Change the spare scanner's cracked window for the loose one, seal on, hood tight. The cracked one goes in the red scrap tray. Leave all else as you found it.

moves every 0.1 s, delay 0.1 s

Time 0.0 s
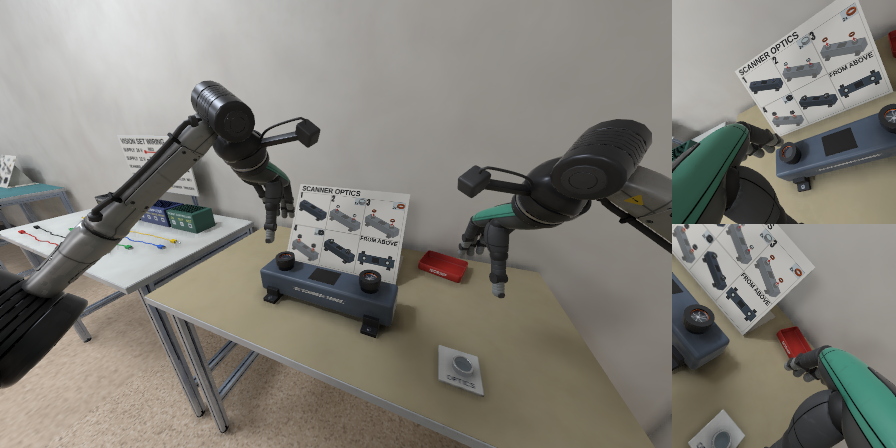C524 R564556332500600500509500600096t515488623i521606624m504606625r487607622l472604602e616554261 L474543352500600500491500400096t515512623i521394624m504394625r487393622l472396602e414546292

hold
B502499499
B508497496
B516494492
B523492488
L502502504 B529490485
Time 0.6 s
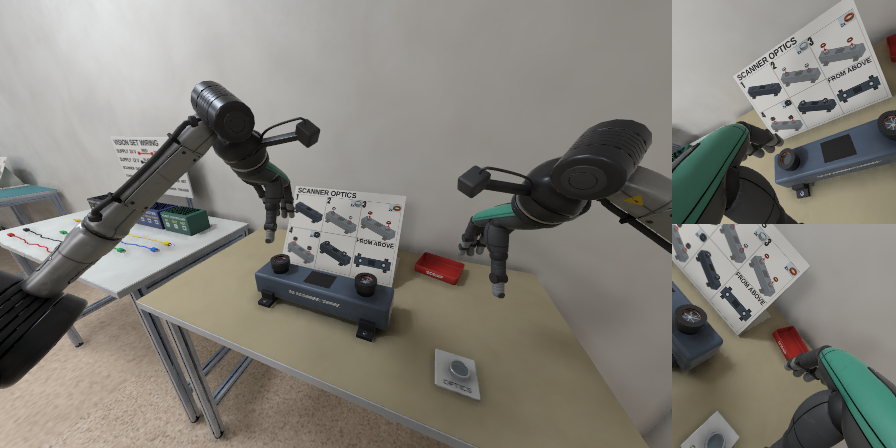C523 R564555332500600500509499600096t515488623i521606624m504606625r487607622l472604602e616554261 L474542353500600500491500400096t515512623i521394624m504394625r487393622l472396602e413546292

B533488483
B535487483
B534488483
R500499499 B531489484
B527490486
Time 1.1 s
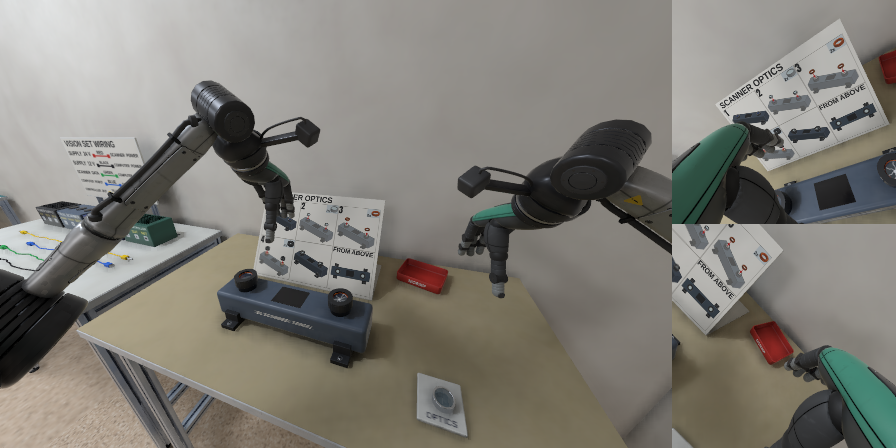C524 R564556332500600500509500600096t515488623i521606624m504606625r487607622l472604602e614554260 L474543352500600500491500400096t515512623i521394624m504394625r487393622l472396602e412546290

B521493489
B513496493
hold
hold
hold
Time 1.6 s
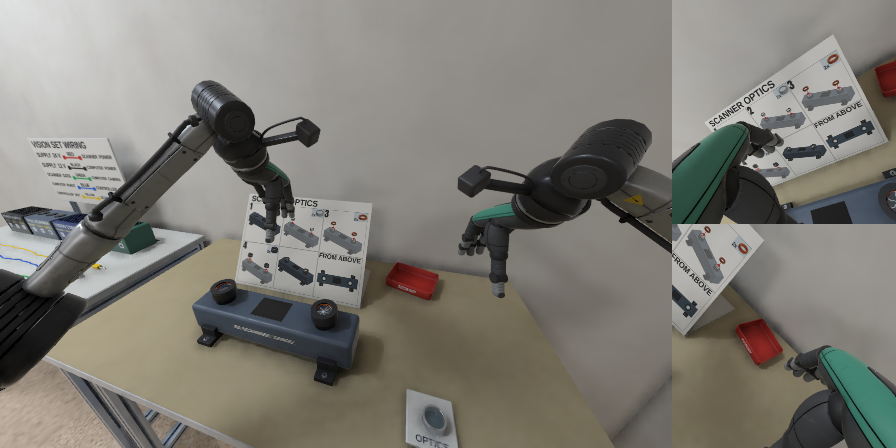C524 R564556332500600500509500600096t515488623i521606624m504606625r487607622l472604602e616554261 L474543352500600500491500400096t515512623i521394624m504394625r487393622l472396602e414546292

hold
hold
hold
hold
hold
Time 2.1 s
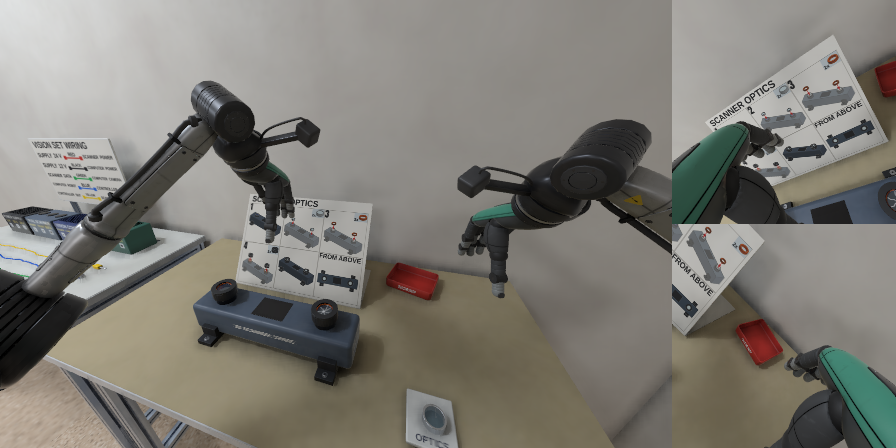C524 R564556332500600500509500600096t515488623i521606624m504606625r487607622l472604602e616554261 L474543352500600500491500400096t515512623i521394624m504394625r487393622l472396602e414546292

hold
Rr500497501
Ri501500500m501500500r500476499l501488505
Ri502500500m502500500r501442481l505457504
Ri502500500r502441455l507438480
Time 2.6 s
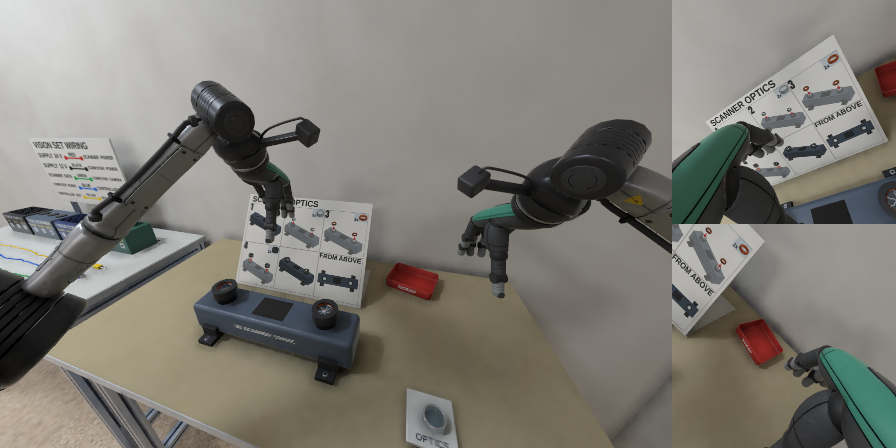C524 R564556332500600500509500600096t515488623i521606624m504606625r487599623l472601604e616554261 L474543352500600500491500400096t515512623i521394624m504394625r487393622l472396602e414546292

Rr503464451l505451456
Rl503480459
hold
Rl500501492
R496500500500502500500t500504501i500493501m500496500r500501495 L496500498
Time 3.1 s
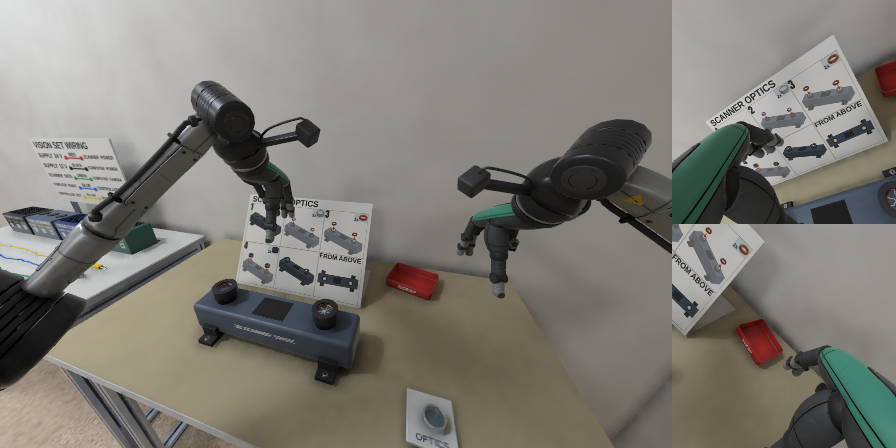C524 R564556332500600500509500600096t515488623i523606624m506606625r490539570l479538563e616554261 L474543352500600500491500400096t515512623i521394624m504394625r487393622l472396602e414546292

R482501502500506500500t500509501i500488501m500491500r500501496e491496513 L485501492e481495490
R467502504500511500500t500511501i501488501m500488500e484487523 L472502486e470496482
R454503506500516500500t500506500i501495500m500490500e477478530 L460503481e464502475
R448505507500518500500t500505500i500497500m500495500e470472533 L455506479e463506470
R447507507500519500500t500506501i500498500r500500499l501501499e465470533 L454509478
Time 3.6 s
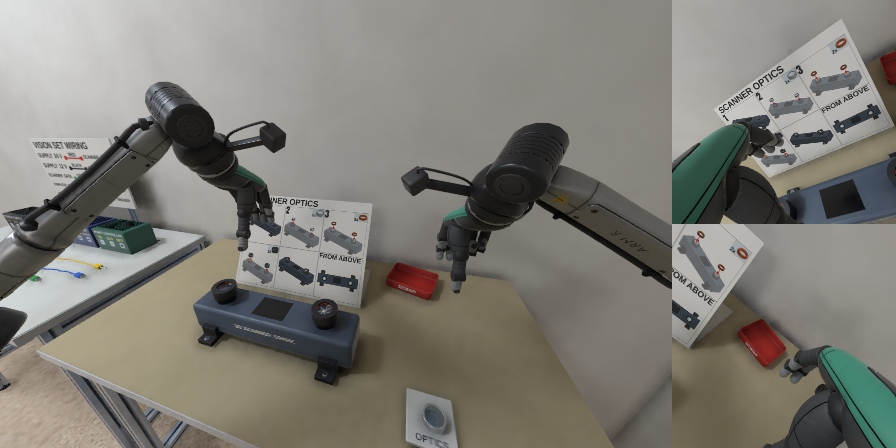C524 R549557334500600500527500596079t515499624i524592626m506593625r490540567l478538560e610549269 L461544346500600500491500400096t515512623i521394624m504394625r487393622l472396602e403545286

R449509506500519500500t500502500i500501500e461469530 L455512477
R451511504500519500500t500506500i500498500m500497500e459470526 L455516477
R452511504501519500500t500514500i499493500m500492499r500500497l500500498e456470522 L455519478
R451514504501519500500t500499500i500499500m501499500r500500499l500499500e451472519 L457524479
R451516504500519500500i500503500r500500501l500500501e446472515 L461526480
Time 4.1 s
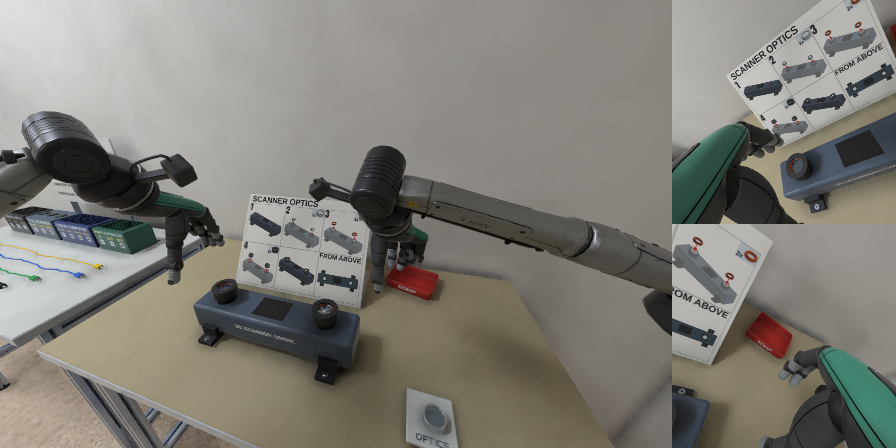C524 R523563337500600500558500581062t515510625i523587626m506587625r490540564l479539558e589533284 L438552334500600500491500400096t515512623i521394624m504394625r487393622l472396602e383547262

R452519504500519500500e443478511 L466529484
R455522505500519500500m500502500e439482507 L473530488
R460526505501518500500e444495504 L483528493
R468528505501517501500e452508503 L492521498
R480526503500513501500 L498511500
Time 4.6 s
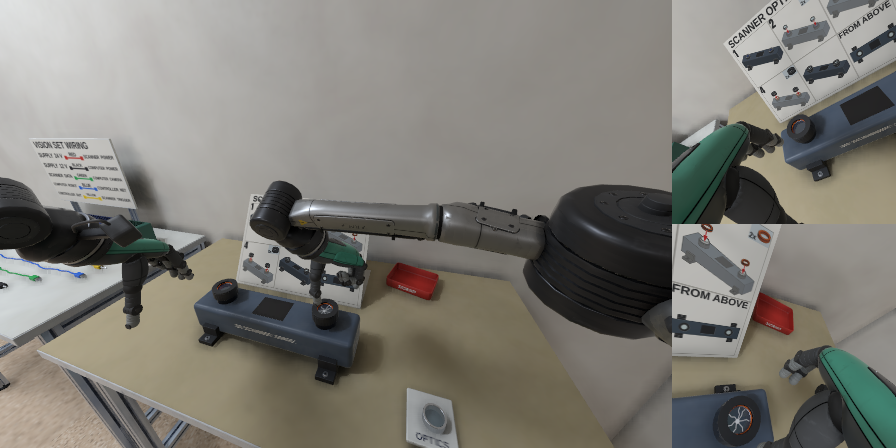C524 R500574339501600500582499557074t515503625i524592626m507591625r490540566l479539560e559524289 L424567328500600500491500400096t515512623i521394624m504394625r487393622l472396602e375533234

R490521502500509501500
R497510500
hold
hold
hold
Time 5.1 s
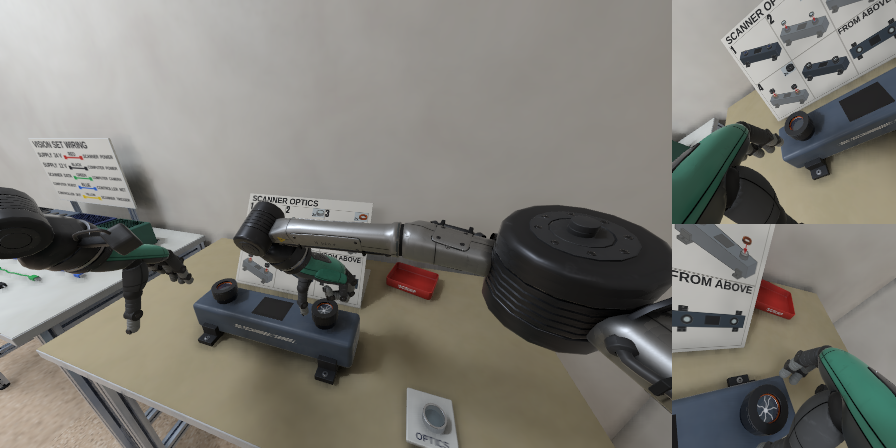C524 R496581339500600500588500547074t515502625i524592626m507591625r490540566l479539560e549528290 L424569328500600500491500400096t515512623i521394624m504394625r487393622l472396602e375532232

hold
hold
L500500501
R501499501
hold
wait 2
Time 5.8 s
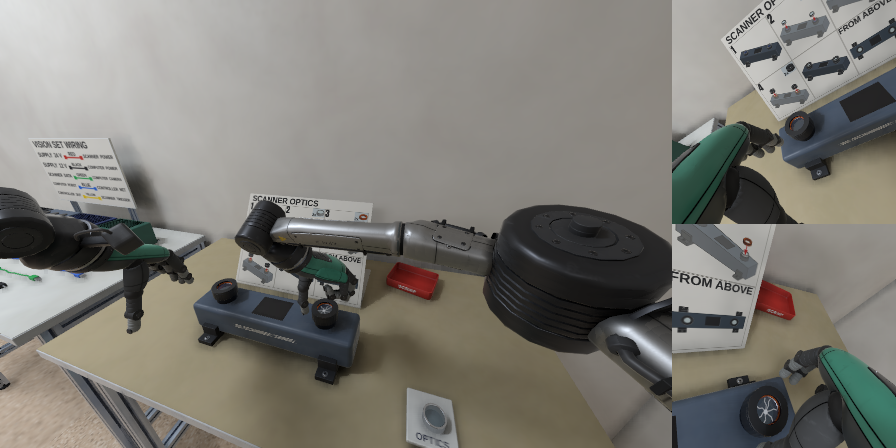C524 R496581340500600500588500548074t515502625i524592626m507591625r490540566l479539560e549528290 L424569328500600500491500400096t515512623i521394624m504394625r487393622l472396602e375532233

R500506500
R500513500
R500516500
R500514501
R500508501
R500503500
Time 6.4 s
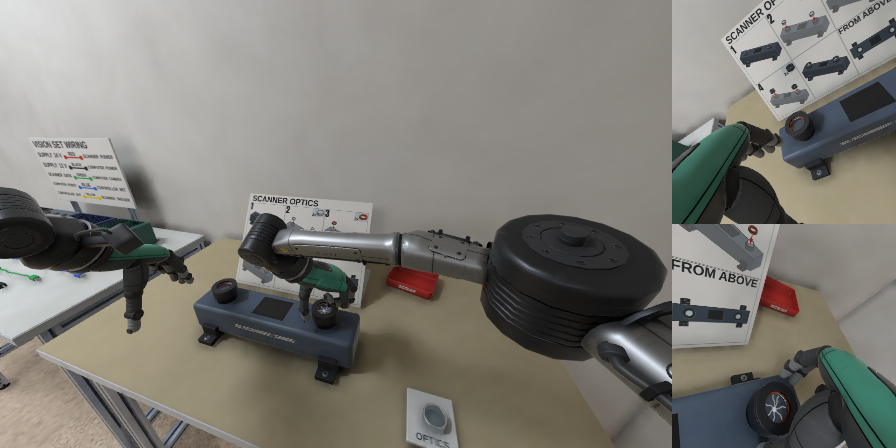C524 R496587340500600500588500548074t515502625i524592626m507592625r490540566l479539560e549531290 L424569328500600500491500400096t515512623i521394624m504394625r487393622l472396602e375532233

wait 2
Rt500502500i500498500m500497500
Rt500504500i500496500m500495500
Rt500504500m500495500
R500499499t500504500i500496500m500495500
Rt500504500i500496500m500495500
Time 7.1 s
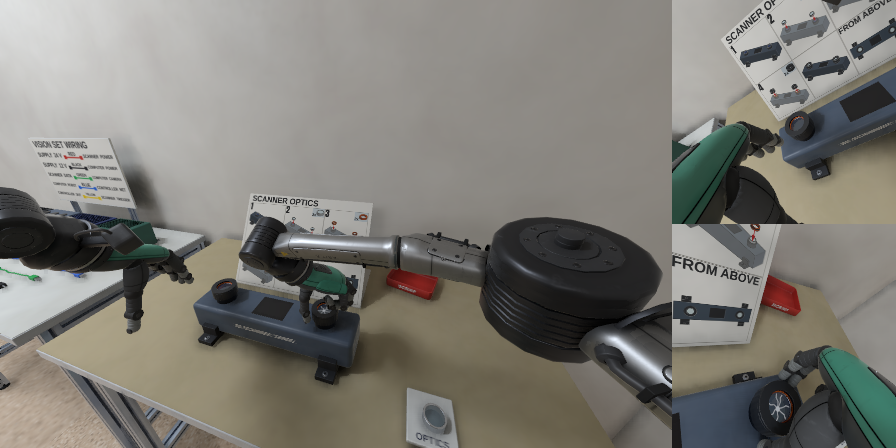C524 R496588340500600500588500548067t515506625i524588626m507587625r490540566l479539560e549531290 L424569328500600500491500400096t515512623i521394624m504394625r487393622l472396602e375532233

Rt500504500i500496500m500495500
Rt500504500i500496500m500495500
Rt500504500i500496500m500495500
Rt500504500i500495500m500495500
Rt500499500i500495500m500495500
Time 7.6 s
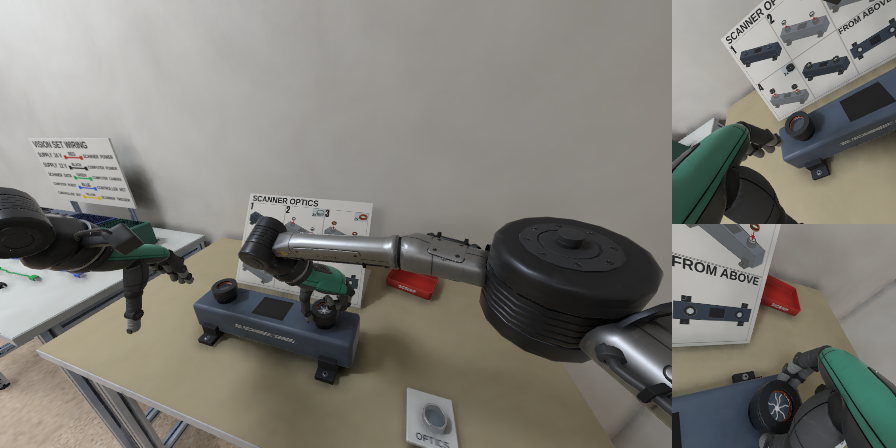C524 R496588340500600500588500548054t515511625i523581626m506579625r490540566l479539560e549531290 L424569328500600500491500400096t515512623i521394624m504394625r487393622l472396602e375532233

Ri500495500m500501500
R500500500500498500500t500508499i500497499m500496499
R500500500500495500500t501526496i499490498m499489497r500500498l500500498
R500499500500489500500t503539490i498481496m499481494r500500497
R500498501500481500500t503542488i498478496m499480494l501500497e517499501
R500498501501468500500t503543487i498476495m500478493r500500497
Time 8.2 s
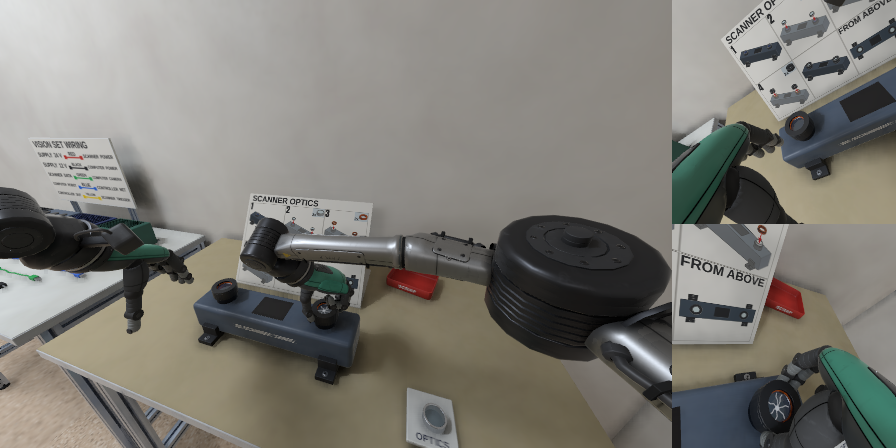C524 R496588340500600500584500554049t516514624i523578625m506577625r490540564l479539558e551530290 L424569328500600500491500400096t515512623i521394624m504394625r487393622l472396602e375532233

R500499501501457500500r500500497l501501498
R500499500500452500500r500500497l500500498e545501497
R499498500500451500500t503543486r500500497l500500498
R499498500500451500500
R499498499500451501500r500501497l500501498
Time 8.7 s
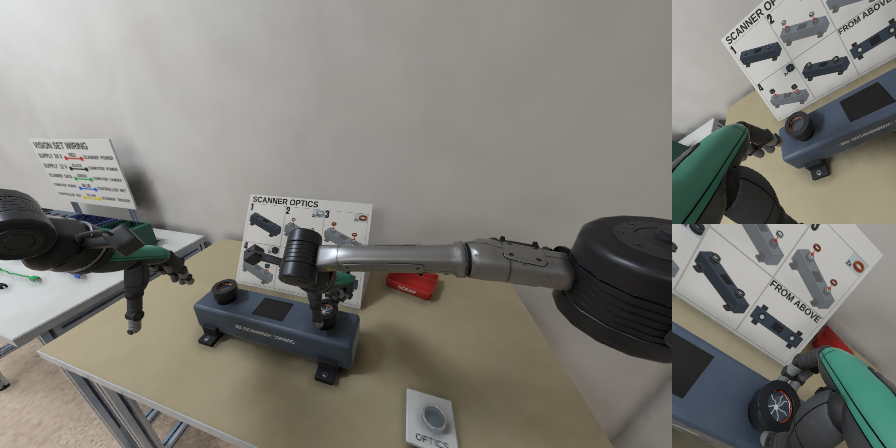C524 R496588341500600500526500597048t515514625i523578625m506576625r490540560l479540555e570531289 L424569328500600500491500400096t515512623i521394624m504394625r487393622l472396602e375532233

R499498499500451501500 L500499499
R499499498500451501500
R499499498500451500500r499501498l500501498
R499499498500454501500
R499498498500470501500e506506498
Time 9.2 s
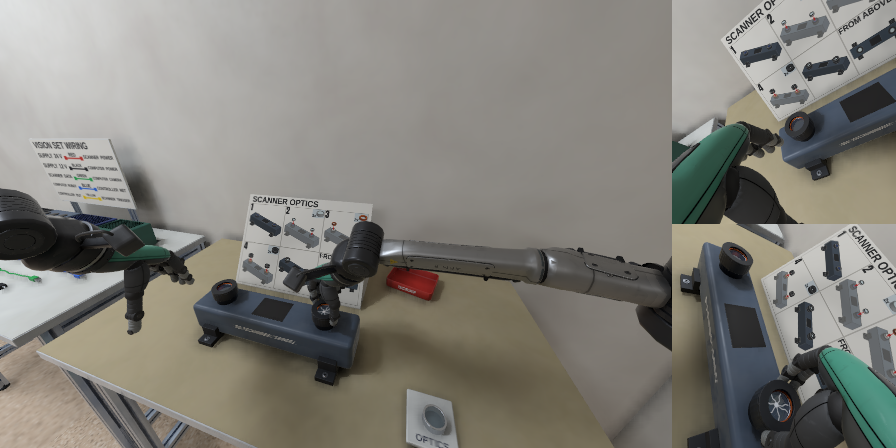C524 R495588341501600500441500581048t515514624i523578626m506577625r490541557l479541552e587534285 L424569328500600500491500400096t515512623i521394624m504394625r487393622l472396602e375532232

hold
hold
hold
R499499499499500500500t501524496i499486498m500487497r500501500
R498499499t500502500i500499500m500499500r500501500
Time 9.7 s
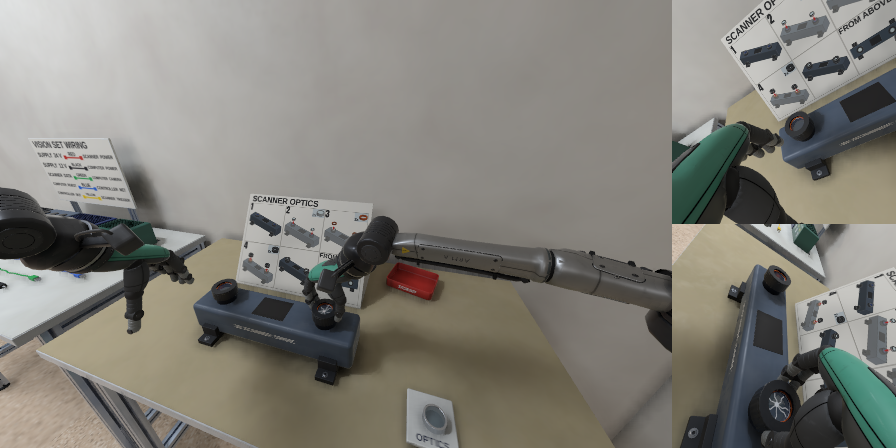C524 R495588341500600501422499562048t515514624i523578626m506577626r490542556l478541551e589535284 L424569328500600500491500400096t515512623i521394624m504394625r487393622l472396602e375532232

R497499500t500499500i500501500m500501500r500499500
R497499500t500499500i500502500m500502500r500499500
R496500501t501500500i500503500m500502500
R495501502t501500500i500503500m500503500
R493501504t501496499i500507500m500507500r500500503l500499502
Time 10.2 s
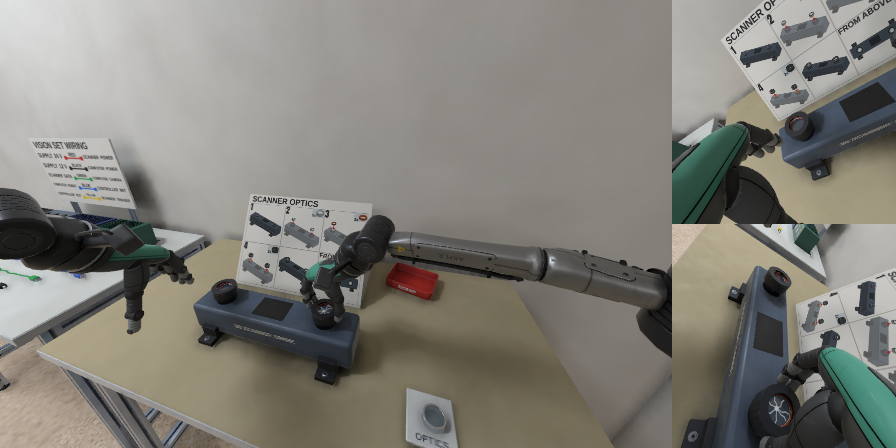C524 R494588342500600500422500562057t514508625i523581626m506579626r490541556l478541551e587536285 L424569328500600500491500400096t515512623i521394624m504394625r487393622l472396602e375532233

R493500506t502494500i500511500m500511500r500499503l501498505
R497500512500501500500i500508500m501508500r500499507l500499504
R501500519t503501500i500502499
R498500522500502500500t501506500r500500503l500500502
R491500521t500510501r500500502
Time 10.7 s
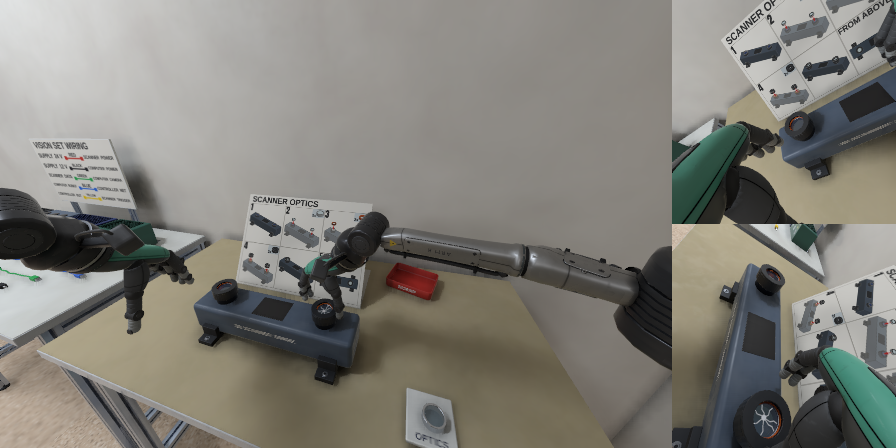C524 R493588348500600500422500563080t516495624i523590625m506589626r490540563l478540556e583536287 L424569328500600500491500400096t515512623i521394624m504394625r487393622l472396602e375532233

R482500516t502512501r500500502
R476500508500502500500t506512501r500500502l500500502
R475500497t510512501r500500502
R478500488500502500500t513508501
R484500480500503500500t517502501l501500501
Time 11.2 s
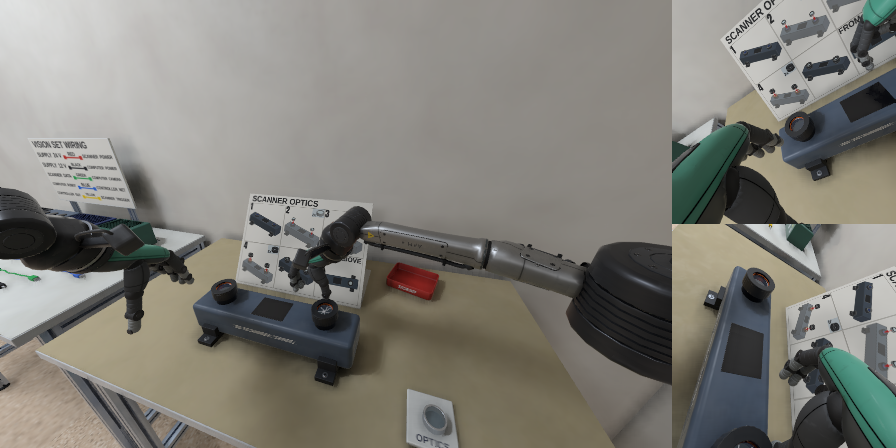C524 R485587352500600500423500564062t505513623i523589625m507589626r490540566l478540558e574537289 L424569328500600500491500400096t515512623i521394624m504394625r487393622l472396602e375532232

R493500476t516493501
R504501477500503500500t510488501
R511501481t504486500l500499501
R518502487500502500500t498487500
R521502493t497489500
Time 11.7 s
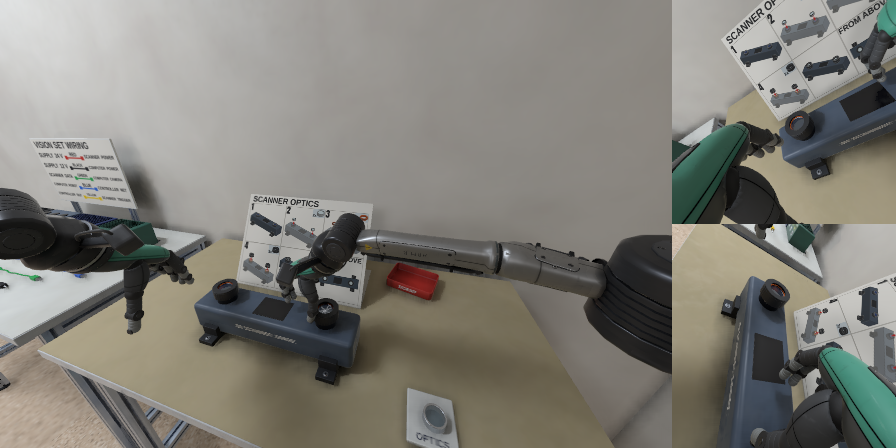C524 R484587343500600500425500566066t525508624i523589625m507589626r490540566l479539560e577535289 L424569328500600500491500400096t515512623i521394624m504394625r487393622l472396602e375532233

R522501501499501500500t495493500
R521500510499502500500t494495500
R515501517t493499500
R508501521500501500500t492503500
R499500522500501500500t491507500
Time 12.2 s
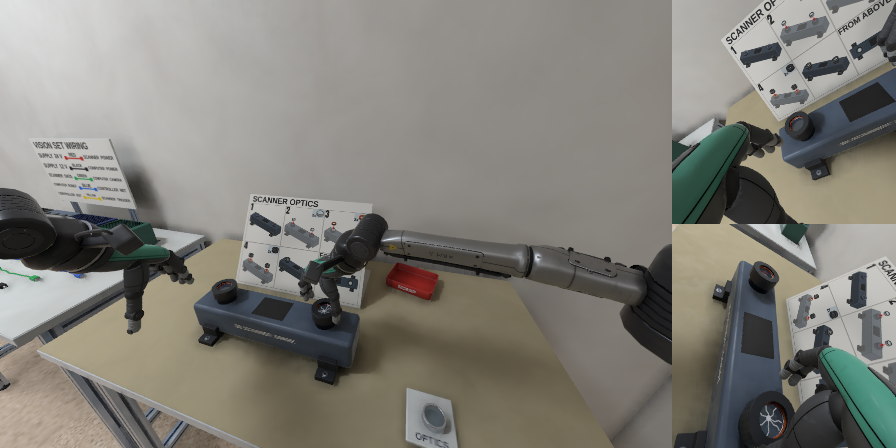C524 R493588346500600500427500569080t521494624i523589625m507589626r490540566l479539560e584535286 L424569328500600500491500400096t515512623i521394624m504394625r487393622l472396602e375532233

R491499520500501500500t492510500
R482499514500501500500t498511500
R476499507t503510501
R475499497500502500500t508508501e482495504
R477499488t512506502e486492503
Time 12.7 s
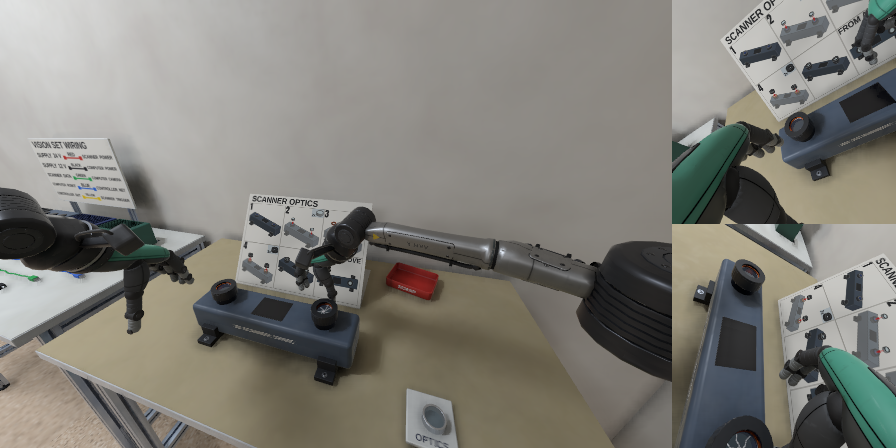C524 R488588354500600500428500569069t502506623i523589625m507589626r490540566l479539560e576536288 L424569328500600500491500400096t515512623i521394624m504394625r487393622l472396602e375532232

R483500480500502500500t515500502
R491501475500503500500t516492502
R502503475t515484501
R512504479t508481500
R519503486500502500500t501483499
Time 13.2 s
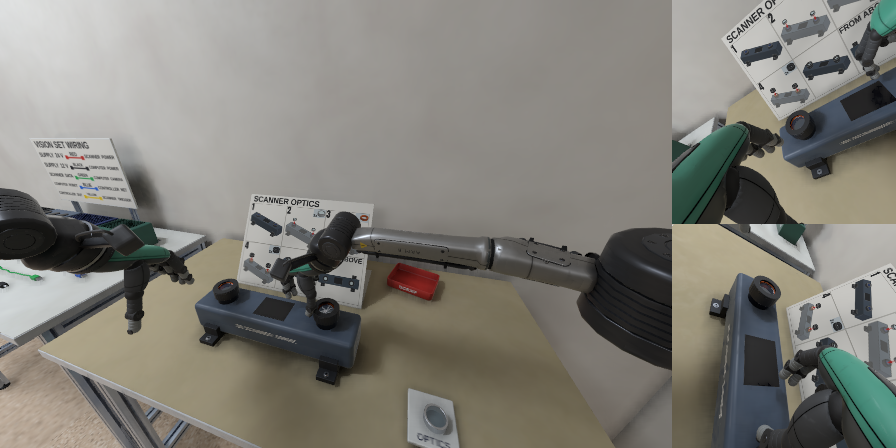C524 R483587345500600500430500571061t524513625i523589625m507589626r490540566l479539560e575533289 L424569328500600500491500400096t515512623i521394624m504394625r487393622l472396602e376532233

R522501493500502500500t497487499
R522500502t496492499
R519499509500501500500t494497500
R513499515t493503500
R507499519500501500500t493506501
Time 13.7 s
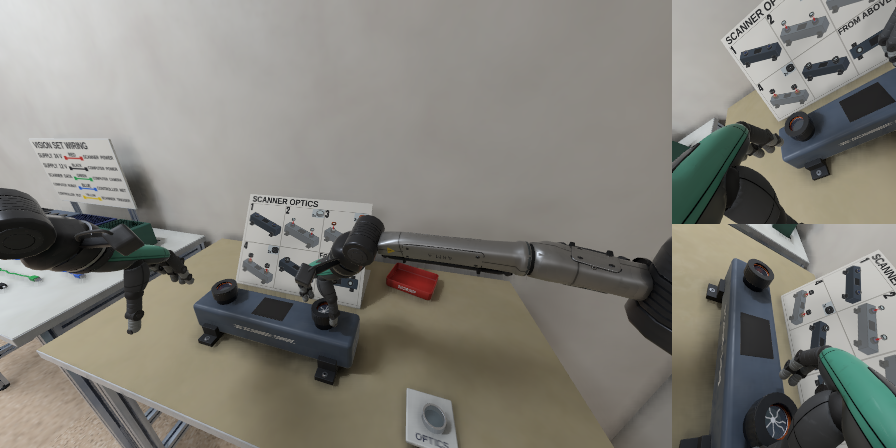C524 R493588345500600500432500573079t520496624i523589625m507589626r490540566l479539560e584533286 L424569328500600500491500400096t515512623i521394624m504394625r487393622l472396602e375532233

R499500521500501500500t493508501
R490500520500502500500t496510501
R481501514t500512501
R476500506500501500500t505513501
R475500497500502500500t510512501
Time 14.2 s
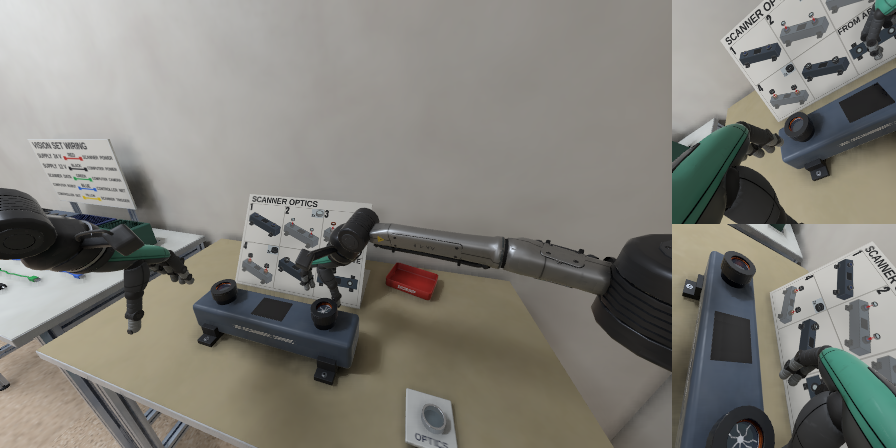C524 R490588354500600500433500575074t503500623i523589625m507589626r490540566l479539560e578534288 L424569328500600500491500400096t515512623i521394624m504394625r487393622l472396602e375532233

R476500488t515508502
R482500479t517500502
R490501474500502500500t517491502
R503503474500503500500t513483501
R513503479t507481500
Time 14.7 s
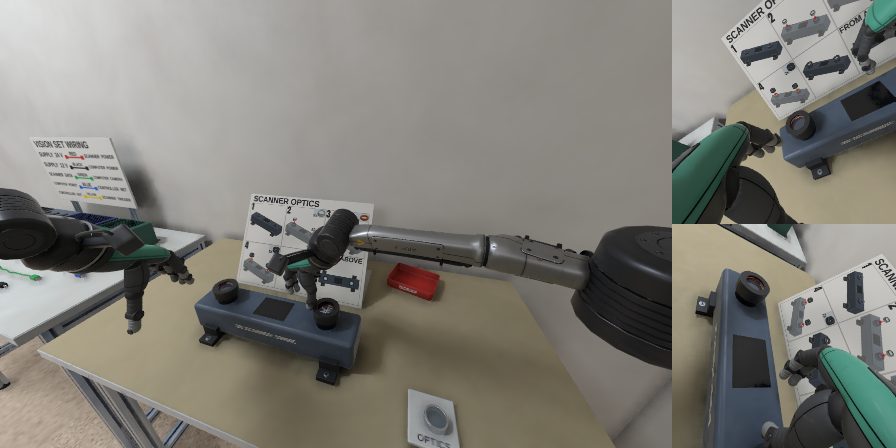C524 R483587347500600500435501576056t520519624i523589625m507589626r490540566l479539560e574533289 L424569328500600500491500400096t515512623i521394624m504394625r487393622l472396602e376532233

R520501487501502500500t500483499
R522500494500502500500t498487499
R521500503t496492499
R518501509500501500500t495497500
R512501515500501500500t493503501
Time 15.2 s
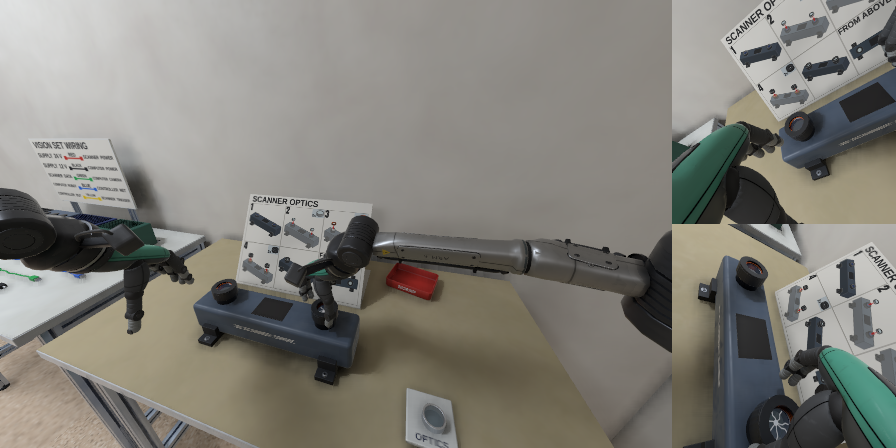C524 R492587344500600500437500578078t524497623i523589625m507589626r490540566l479539560e583532286 L424569328500600500491500400096t515512623i521394624m504394625r487393622l472396602e375532233

R506500520t492506501
R497499521500501500500t491509501
R491500521t495512501
R498500519500501500500t500512501
R510500512t505512501
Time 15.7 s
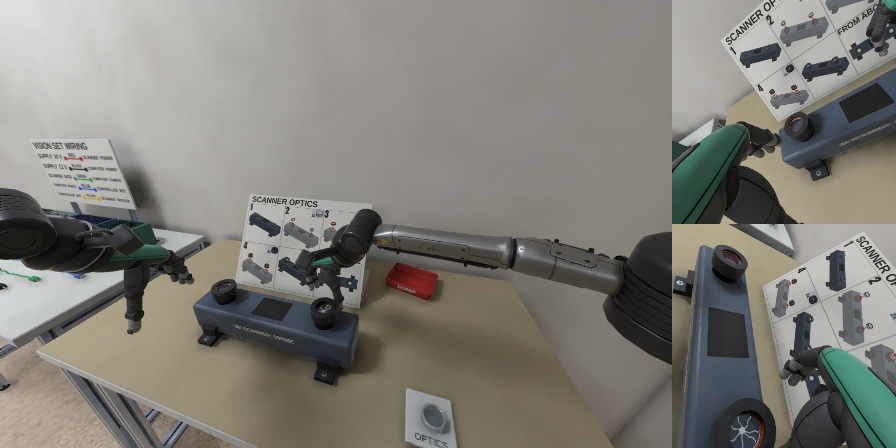C524 R494588354500600500439500579075t508500623i523589625m507590626r490540566l479539560e580533287 L424569328500600500491500400096t515512623i521394624m504394625r487393622l472396602e375532233

R517500491t505508500
R515499469t503499500
R500497461t502496500e517490492
R485497464t501495500e504490497
R484498478e498494500
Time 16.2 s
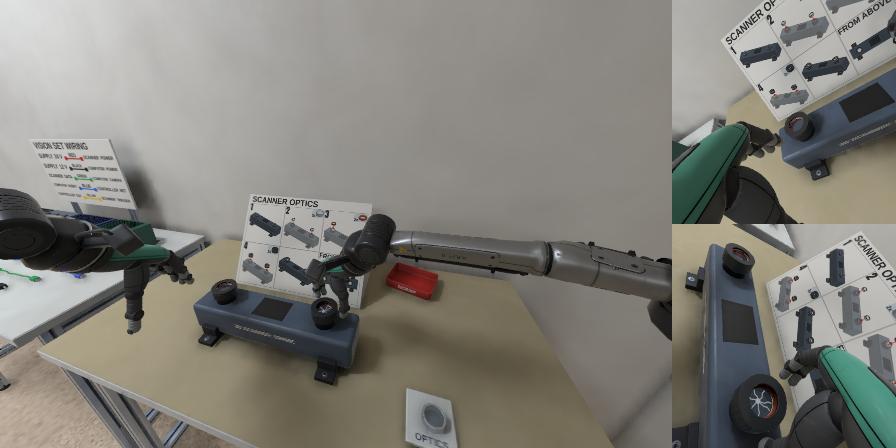C524 R497587344500600500439499579068t515506624i523589625m507590626r490540566l479539560e587532285 L423569328500600500491500400096t515512623i521394624m504394625r487393622l472396602e375532233

R492500492e497498501
hold
hold
hold
hold
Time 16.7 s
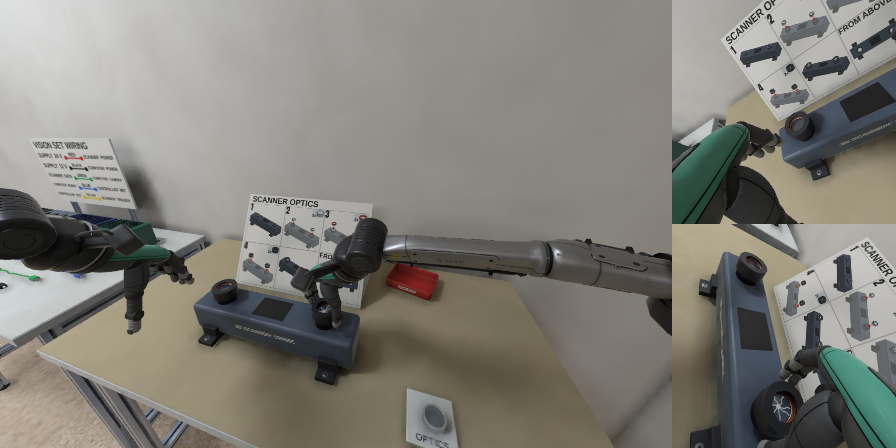C524 R495587340500600500439500579070t515505624i523589625m507590626r490540566l479539560e586530285 L424569328500600500491500400096t515512623i521394624m504394625r487393622l472396602e375532233

R499499499
hold
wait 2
Rt500506500i501493500m500495499
R500500500
Rt500506500i500494500m500495499
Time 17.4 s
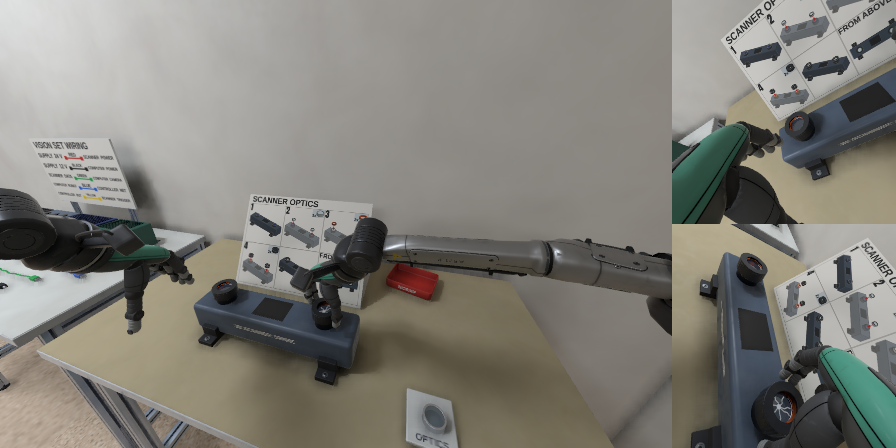C524 R495587340500600500439500579070t515505624i523589625m507589626r490540566l479539560e586530285 L424569328500600500491500400096t515512623i521394624m504394625r487393622l472396602e375532233

R501500500t500505500i500494500m500495500
Rt500504500m500495500
Rt500504500i500495500m500495500
Rt500504500i500500501m500501500
Ri499498500m500498500r500500499l500500499
Rt501512499i499494500m500495499r500500497l501501498
R500500500t501519497i499490498m499490498l501500497
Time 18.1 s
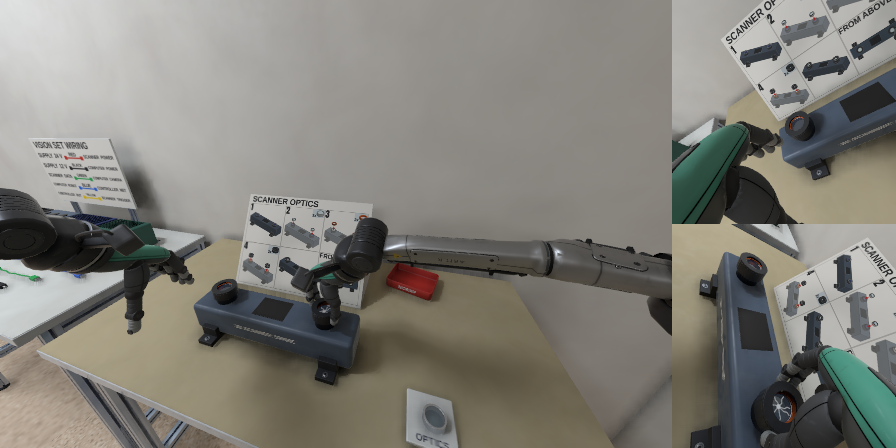C524 R495587340500600500439500579053t515514624i524580626m507582625r490540566l478539560e587530285 L424569328500600500491500400096t515512623i521394624m504394625r487393622l472396602e375532233

Rt501519497i499489499m499490498r500500497l501501497
R500498500t501520496i499488498m500489498r500500497
Ri499489499r500500497l500500498
Rm500489498r500500497l500500498
Rt501520497r500500497l500500498
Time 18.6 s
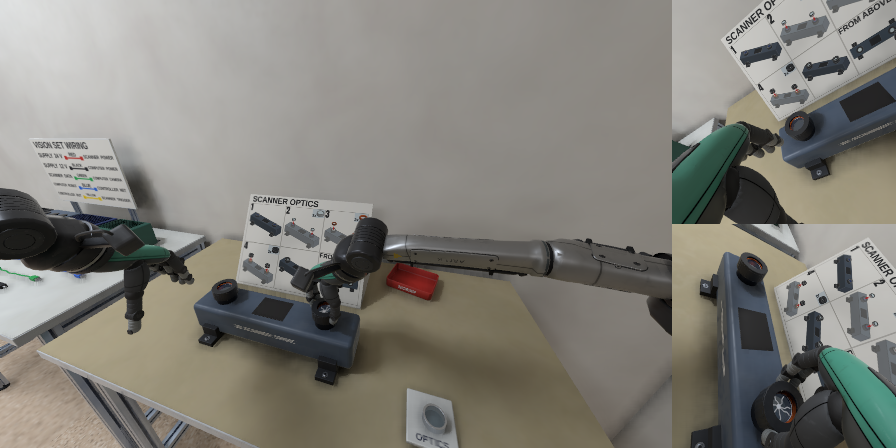C524 R495587340500600500439500579050t515515624i524578625m507581625r490540561l479540556e587530285 L424569328500600500491500400096t515512623i521394624m504394625r487393622l472396602e375532233

hold
Rr500501498l500501498
R501498500t501510499i499495499m500495499r500500499l500500499
R501498500500501500500t500500499i500501500m501500500r500500501l500500501
R501498500500502500500t500499500m500501500
R501499499500502500500t500499500i500501500m500502500
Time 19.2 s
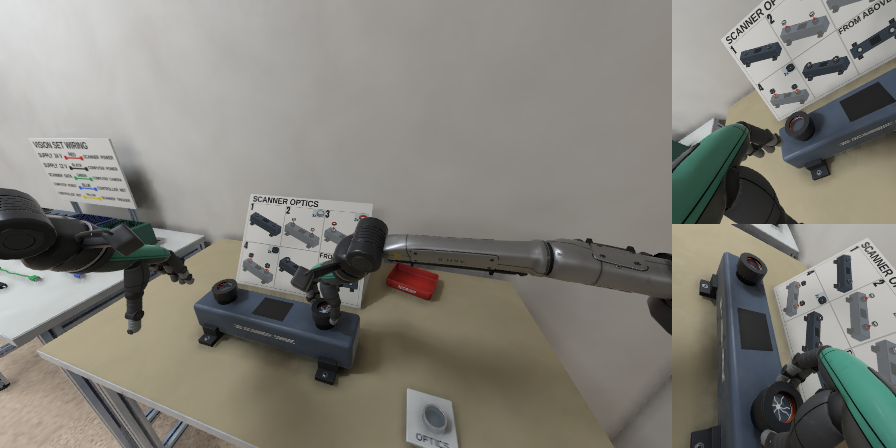C524 R495587340500600500440500580051t515514624i524579625m507581625r490540558l478540553e587530285 L424569328500600500491500400096t515512623i521394624m504394625r487393622l472396602e375532233

R501501499500502500500t500499500i500502500m499502500
R501501499500503500500t500498500i500503500m500502500
R501500500500513500500t500492500i500509500m500508500r500500502l500500502
R500500500500529500500t500492500i499509500m500506500l500499504
R499500499500541500500i499505500r500500502
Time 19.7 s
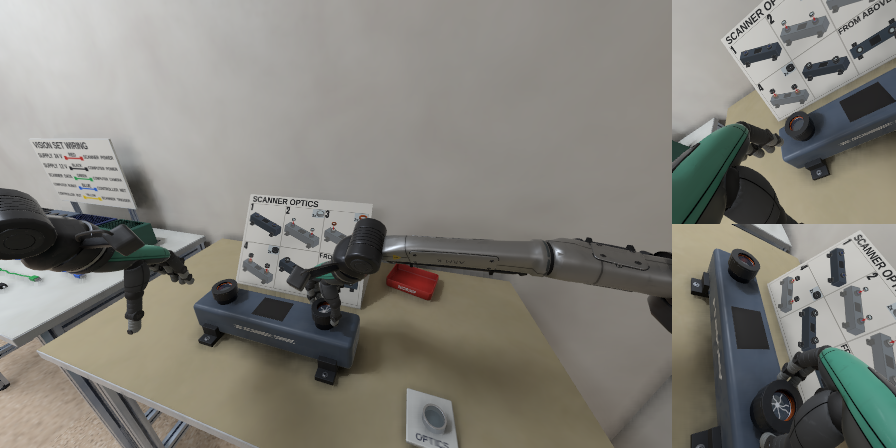C524 R495587340500600500444500583057t515511624i524583626m507584625r490540560l478540554e586530285 L424569328500600500491500400096t515512623i521394624m504394625r487393622l472396602e375532233

R499499499500546500500r500500502l501499503
R500499500500547499500r500500502
R500500500500547499500r500500502
R500500500500546499500r500500502l500500501
R500500500500546499500
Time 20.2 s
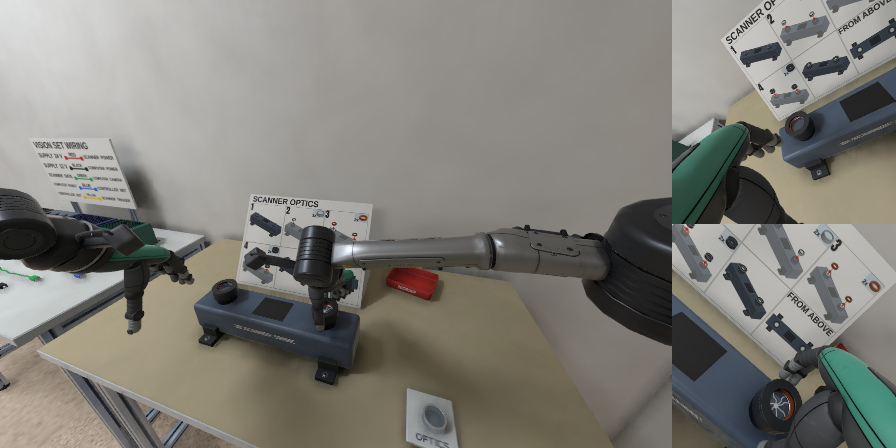C524 R495587340499600500524500597071t515504624i523590626m506590625r490540564l479539559e570526289 L424569328500600500491500400096t515512623i521394624m504394625r487393622l472396602e375532233

R500500499500547499500r500500502
R500500498500547499500e457520503
R500500498500536499500
R500501498499518499500
R500500499500505500500
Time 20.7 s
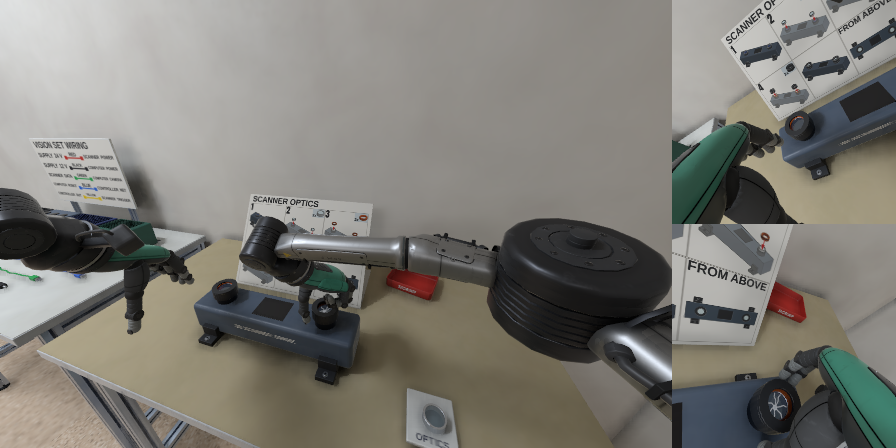C524 R495587340500600500586500551071t515504624i523590626m506590625r491540566l479539560e550532290 L424569328500600500491500400096t515512623i521394624m504394625r487393622l472396602e375532233

hold
hold
Rt500506500i500496500m500495500
R500500501
R501500501t500506500i500496500m500495500
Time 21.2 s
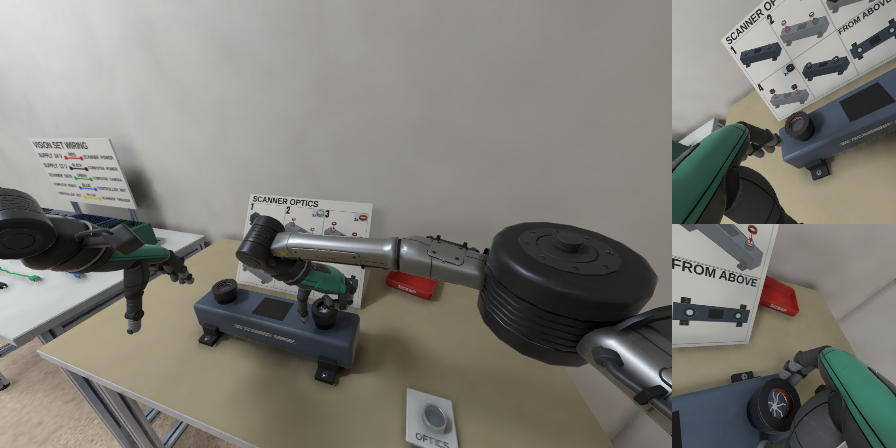C524 R495587340500600500588500548069t515505624i523589626m506589625r491540566l479539560e549532290 L424569328500600500491500400096t515512623i521394624m504394625r487393622l472396602e375532233

Rt500505500i500496500m500495500
Rt500505500i500496500m500495500
Rt500504500i500496500m500495500
Rt500499500i500495500m500495500
Rm500498500
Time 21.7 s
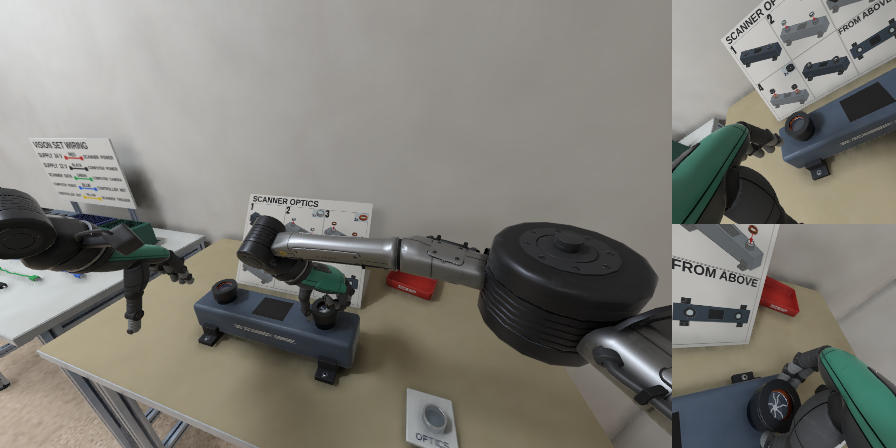C524 R495587340500600500588500548053t515513624i523582626m506580625r491540566l479539560e549532290 L424569328500600500491500400096t515512623i521394624m504394625r487393622l472396602e375532233

R500500500500496500500t500503500i500499500
R499500500500490500500t500512499i500496499m500495499r500501498l500501498
R499500500500485500500t501519498i500492499m500492498r500500497l501500497
R500500500500483500500t501520497i499490499m500490498l501500497
R500500500500479500500t502520497i499488499m500488497r500500497l501500497
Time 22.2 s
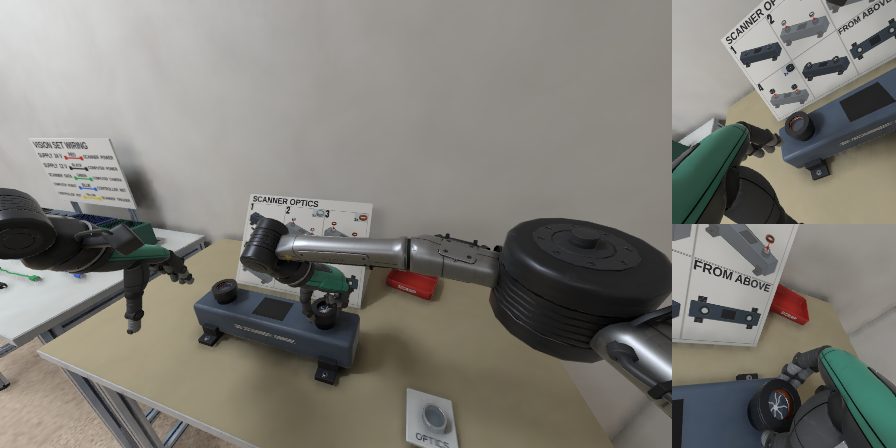C524 R495587340500600500579500561050t515515624i524580625m506579625r491540564l479539557e552531290 L424569328500600500491500400096t515512623i521394624m504394625r487393622l472396602e375532233

R500499500500473500500t502520497r499500497
R500499500500468500500l500500498
R499499501500466500500r500500497l500500498
R499499500500466501500
R499499500500467501500r500501497l500501498
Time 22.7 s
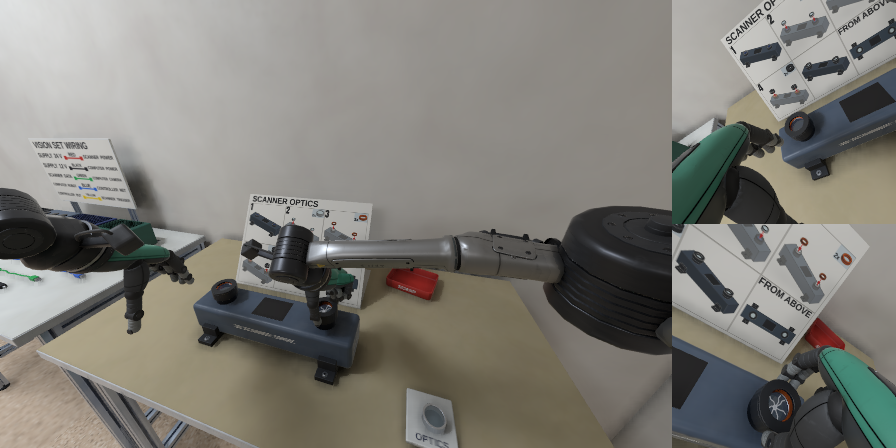C524 R495587340501600500538500593049t514514624i524579626m506578625r490540560l479539554e565528290 L424569328500600500491500400096t515512623i521394624m504394625r487393622l472396602e375532233

R499499500500467500500
R499499500500466500500
R498499500500466500500r500501499l500501499
R498499499500466501500
R498499499500466501500t504521497r500501499l500501499
